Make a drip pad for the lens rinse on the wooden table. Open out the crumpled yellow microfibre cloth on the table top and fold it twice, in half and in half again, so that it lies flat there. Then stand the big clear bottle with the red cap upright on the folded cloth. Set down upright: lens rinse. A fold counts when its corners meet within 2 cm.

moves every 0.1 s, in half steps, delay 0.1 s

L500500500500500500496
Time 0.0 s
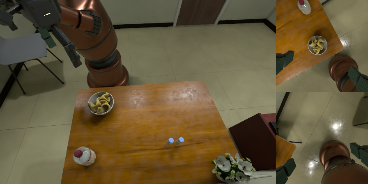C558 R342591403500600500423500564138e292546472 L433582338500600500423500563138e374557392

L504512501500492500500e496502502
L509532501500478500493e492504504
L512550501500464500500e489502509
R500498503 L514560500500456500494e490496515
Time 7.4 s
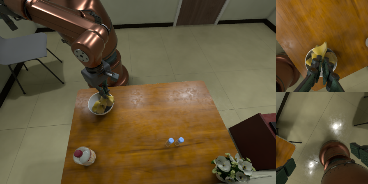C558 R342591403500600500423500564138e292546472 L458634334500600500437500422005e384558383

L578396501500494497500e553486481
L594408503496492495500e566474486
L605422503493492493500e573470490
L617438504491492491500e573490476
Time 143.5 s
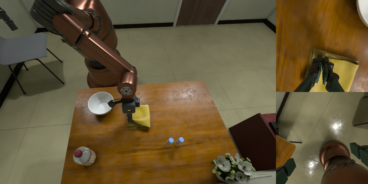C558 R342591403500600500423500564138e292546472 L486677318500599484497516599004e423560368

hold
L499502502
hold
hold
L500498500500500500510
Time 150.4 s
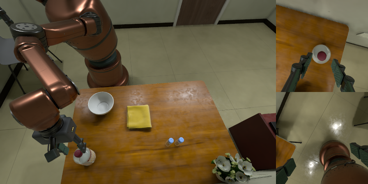C558 R342591403500600500423500564138e292546472 L434644272501598482400499490052e391585363

L500544490
L502530494
L501514498
hold
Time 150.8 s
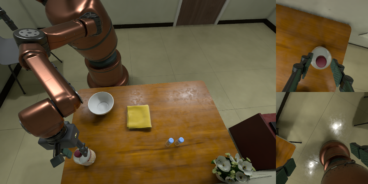C558 R342591403500600500423500564138e292546472 L434650270501598481400499490052e391589362

hold
hold
L500498500498500499460
L500498500498500499460
L500498500500500500460
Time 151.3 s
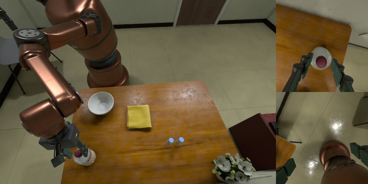C558 R342591403500600500423500564138e292545472 L434650270501598481400499490052e391589362

L499498502500500500460
L502500501500500500460
hold
hold
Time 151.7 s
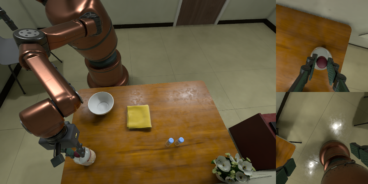C558 R342591403500600500423500564138e292546472 L434650270502598481400500490028e391589362

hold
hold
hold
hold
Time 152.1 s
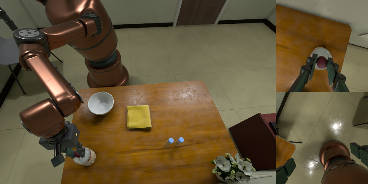C558 R342591403500600500423500564138e292546472 L434650270501598481400499490028e391589362

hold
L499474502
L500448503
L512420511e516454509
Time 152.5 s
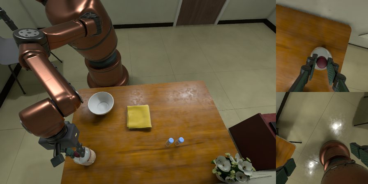C558 R342591403500600500423500564138e292546472 L434647270502598481400500490028e391587362

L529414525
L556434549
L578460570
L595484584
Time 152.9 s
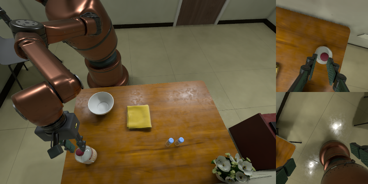C558 R342591403500600500423500564138e292546472 L442635277501598480400499490027e392579365

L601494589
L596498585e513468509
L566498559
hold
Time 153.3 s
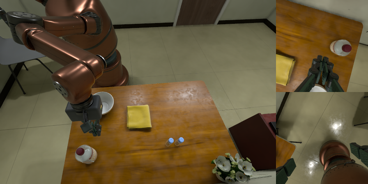C558 R342591403500600500423500564138e292546472 L457634290501598480400499490000e393575367

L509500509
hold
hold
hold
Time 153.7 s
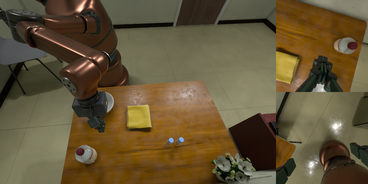C558 R342591403500600500423500564138e292546472 L459634292501598480400500490000e394573367

L484500491500500500511
L467504477500500500525
L451504465
L443504460500500500537
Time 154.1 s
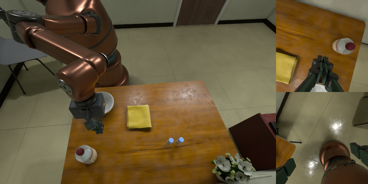C558 R342591403500600500423500564138e292545472 L456635289501598481400500490006e393574367

R499500502 L440504457
L438506456500500500535
L441506456
L442506457500500500528
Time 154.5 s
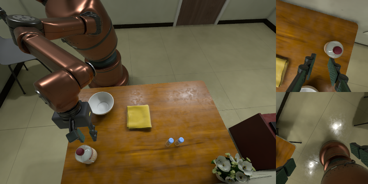C558 R341591403500600500423500564138e292545472 L446636282502598481400500490041e391577366

L444504461
L451502465
L466502479
L485500490
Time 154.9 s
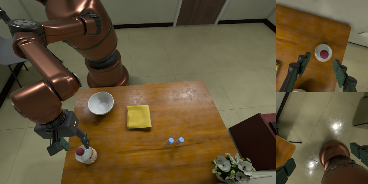C558 R341591403500600500423500564138e292546472 L436637275502598482400500490064e390581365

hold
hold
hold
L501514498500500500496
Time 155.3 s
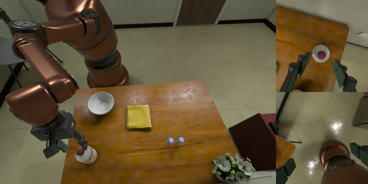C558 R341591403500600500423500564138e292546472 L436637274502598481400500490064e390582364

L501530496500500500491
L502546494e496520495
L501552491500500500492e499518494
L501550491e497524493
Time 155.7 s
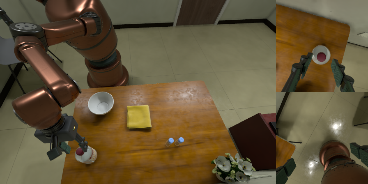C558 R341591403500600500423500564138e292546472 L436642273502598481400500490054e390584364

L501544491e500522493
L502530494
hold
hold
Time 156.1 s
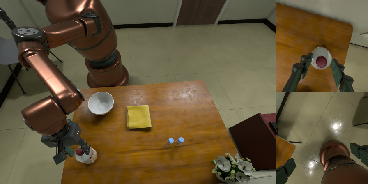C558 R341591403500600500423500564138e292546472 L436650272502598481400500490052e390587362

hold
hold
L499498502500500500460
L499498502500500500460
L499498502500500500460
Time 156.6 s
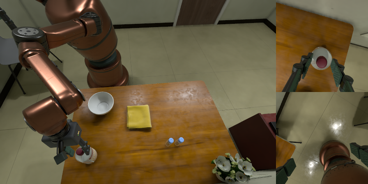C558 R341591403500600500423500564138e292546472 L436650272502598481400500490048e390587362

L500498500500500500460
L500498500500500500463
hold
hold
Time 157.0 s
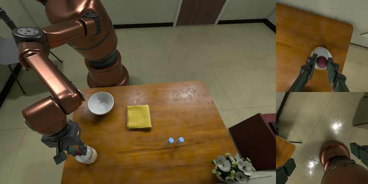C558 R341591403500600500423500564138e292546472 L436650272502598481400500490028e390587362

hold
hold
hold
L500474503
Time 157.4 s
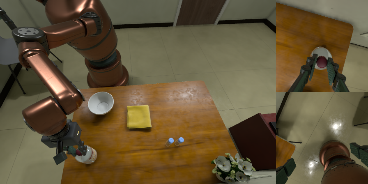C558 R341591403500600500423500564138e292546472 L436650272502598481400500490028e390587362

L502448504
L512422511
L527416524
L554434545
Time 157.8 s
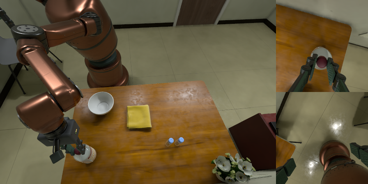C558 R341591403500600500423500564138e292545472 L437641273502598481401500490028e392582364

L578458567
L592482582e503462517
L598492586e506464516
L598498586501500498500e512468511
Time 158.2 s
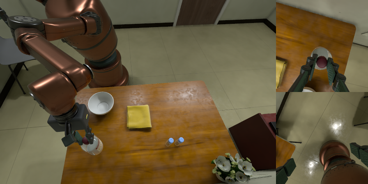C558 R341591403500600500423500564138e292546472 L450634284501598481400499490028e393575366

L601498586e521472505
L600498588e525470506
L601498589
L600498588
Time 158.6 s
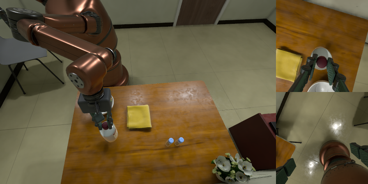C558 R341591403500600500423500564138e292545472 L467634299502598480400500490028e397570368

L598498586
L600500588
L598502586
L593510580e556480498
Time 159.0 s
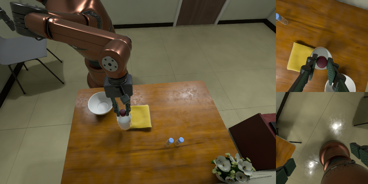C558 R341591403500600500423500564138e292546472 L482634312502598481400500490028e402567367

L581522569
L553540547
L527550524
L509548509
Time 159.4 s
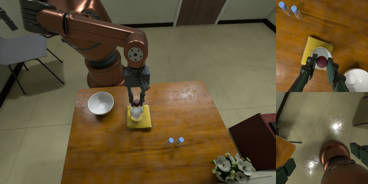C558 R342591403500600500423500564138e292546472 L497639324501598481400499490028e412565366

L500536503
L499520502
hold
hold
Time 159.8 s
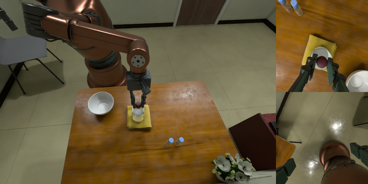C558 R341591403500600500423500564138e292546472 L498645325502598481400500490028e412567365

hold
hold
L502500501500500500514
hold
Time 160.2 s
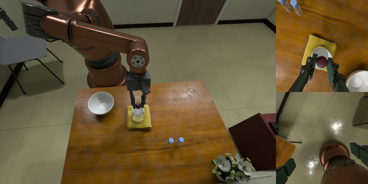C558 R341591403500600500423500564138e292546472 L497645325502598481400500490028e412567365

hold
hold
L499498502
hold
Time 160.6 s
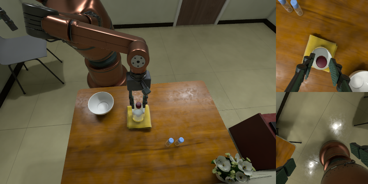C558 R341591403500600500423500564138e292546472 L498645325502598481400500490042e412567365

L499498502500500500514
hold
hold
hold
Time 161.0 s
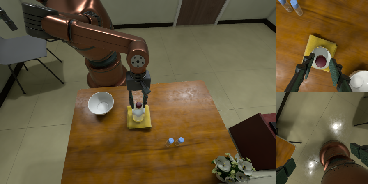C558 R341591403500600500423500564138e292546472 L497645325502598481400500490049e412567365

hold
hold
L500498500500500500510
hold
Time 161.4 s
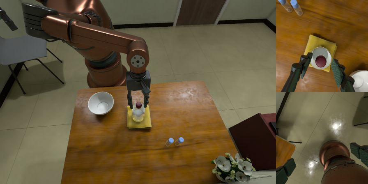C558 R341591403500600500423500564138e292546472 L497645325502598481400500490057e412567365

L500492503500500500512
L501476506
L499456509500500500511
L489438509
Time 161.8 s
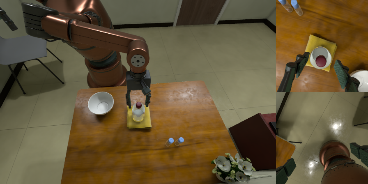C558 R341591403500600500423500564138e292546472 L498644325502598481400500490071e412567365

L474430506500500500511
L445440495
L418454481500500500507e435488525
R500500500 L399470473
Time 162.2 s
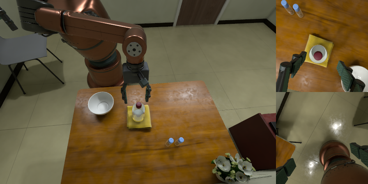C558 R342591403500600500423500564138e292546472 L492632326502598481400500490087e404563369

L390476469500500500507
L389480470
L391480470500502503505
L408484474500502503500
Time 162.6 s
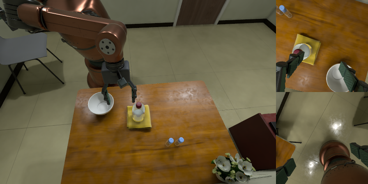C558 R342591403500600500423500564138e292546472 L473628320503598481401501490098e390565374

L426486480
L456492489
hold
L496498499
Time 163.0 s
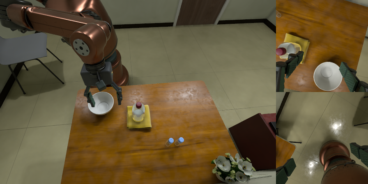C558 R341591403500600500423500564138e292545472 L462626317502598481400500491100e384566376

hold
hold
hold
hold
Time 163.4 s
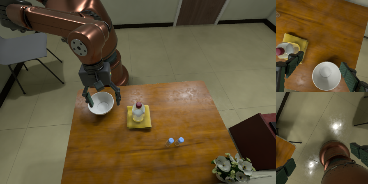C558 R341591403500600500423500564138e292545472 L461626317502598481400500491100e384566376

hold
hold
hold
hold
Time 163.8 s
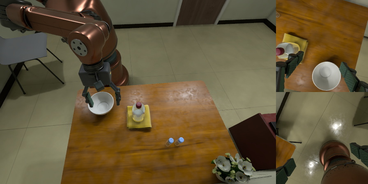C558 R341591403500600500423500564138e292545472 L461626317502598481400500491100e384566376

hold
hold
hold
hold
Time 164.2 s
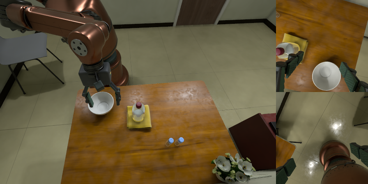C558 R341591403500600500423500564138e292546472 L461626317502598481400500491100e384566376

done
